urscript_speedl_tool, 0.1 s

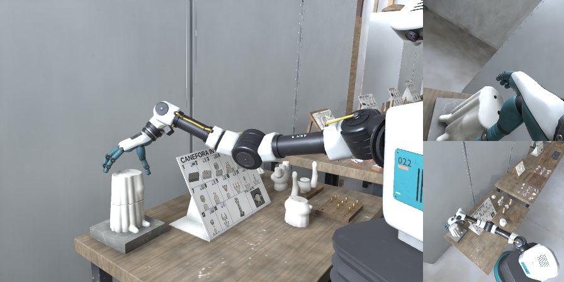R -272 356 1077, -18 98 -7, -89 -19 -41, 96, tips 16 -23 117, 21 116 118, 3 115 121, -12 112 118, -27 106 101. Base. Camera 585, 0 22 97, 100 -1 0

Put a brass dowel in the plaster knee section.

speedl(in_tool([-0.005, 0.040, -0.190, 0.00, 0.00, 0.00]), a=5)
rq_move(0)
set_thumb([0.000, 0.000, 0.000])
set_index([0.000, 0.000, 0.000])
set_middle([0.000, 0.000, 0.000])
set_ring([0.000, 0.000, 0.000])
set_little([0.005, 0.011, -0.003])
set_base([0.000, 0.000, 0.00])
